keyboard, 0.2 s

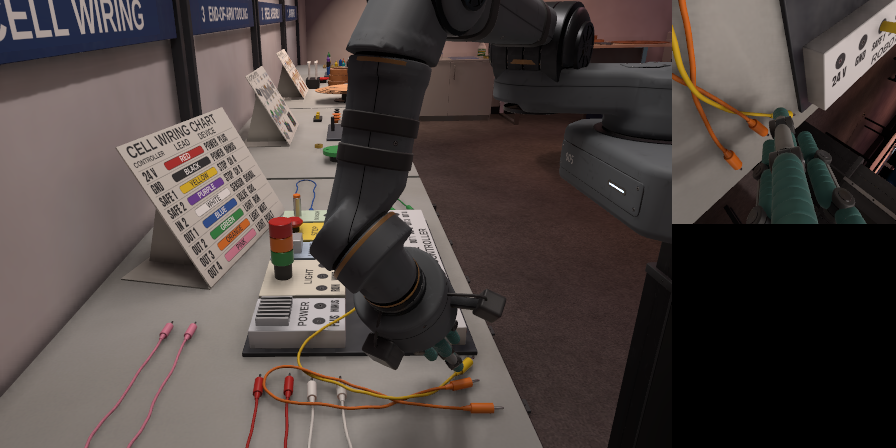R 137 417 581, 40 76 51, -44 -33 84, 28. Base. Camera 475, -1 37 93, 100 2 0

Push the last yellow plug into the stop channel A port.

> f3
